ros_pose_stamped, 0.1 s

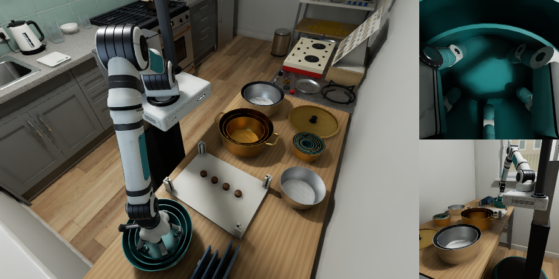R 388 -394 38, 0 0 -100, 16 99 0, 92, tips 0 -60 147, 49 -17 147, 31 41 147, -30 41 148, -51 -16 147. Base. Camera 706 -472 835, -43 52 -74, 79 61 -3
pose: {position: {x: 0.3879, y: -0.3939, z: 0.0380}, orientation: {x: 0.081, y: 0.997, z: -0.002, w: 0.001}}
gripper: {position: 0.0923}
thumb: {thumb_x: 0.0000, thumb_y: -0.0603, thumb_z: 0.1475}
index: {index_x: 0.0495, index_y: -0.0167, index_z: 0.1473}
middle: {middle_x: 0.0309, middle_y: 0.0410, middle_z: 0.1472}
ring: {ring_x: -0.0304, ring_y: 0.0407, ring_z: 0.1475}
little: {little_x: -0.0511, little_y: -0.0162, little_z: 0.1473}
base: {forward: 0.0000, left: 0.0000, turn_left: 0.000}

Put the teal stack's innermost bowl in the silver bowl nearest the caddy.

pose: {position: {x: 0.3872, y: -0.3931, z: 0.0349}, orientation: {x: 0.081, y: 0.997, z: 0.002, w: 0.000}}
gripper: {position: 0.1581}
thumb: {thumb_x: 0.0000, thumb_y: -0.0915, thumb_z: 0.1424}
index: {index_x: 0.0963, index_y: -0.0307, index_z: 0.1383}
middle: {middle_x: 0.0589, middle_y: 0.0821, middle_z: 0.1384}
ring: {ring_x: -0.0599, ring_y: 0.0829, ring_z: 0.1371}
little: {little_x: -0.0926, little_y: -0.0299, little_z: 0.1403}
base: {forward: -0.0001, left: 0.0000, turn_left: 0.000}
